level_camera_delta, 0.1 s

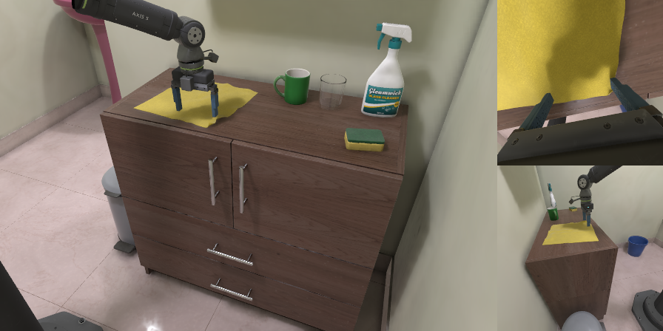R -154 496 963, 2 100 -1, 93 -2 -36, 110. Camera 1042, 0 59 81, 100 0 0

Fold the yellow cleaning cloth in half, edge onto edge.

R527484481500500502462
